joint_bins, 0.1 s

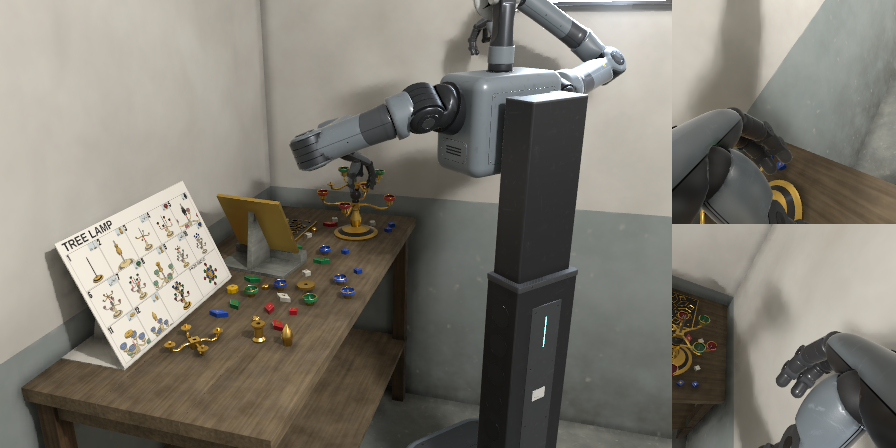R joints 25 94 28 128 104 -97 40, 422 -290 643, 0 1 -100, 99 16 1, 58, tips 17 10 123, 27 84 124, 6 84 124, -13 40 66. L joints 37 62 -45 114 89 -58 -34, 511 125 236, 1 -1 -100, -16 99 -1, 57, tips 17 -10 124, 27 -84 125, 6 -84 124, -13 -40 67. Torso joints 829. Base. Camera -1143 1171 810, 82 -47 -34, -50 -86 -2

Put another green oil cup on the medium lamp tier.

128 128 128 128 128 128 128 152 128 128 128 128 128 128 128 128 128 128 128 128 118 139 132 134 135 129 114 152 128 128 128 128 128 128 128 128 128 128 128 128 128 128 128 128
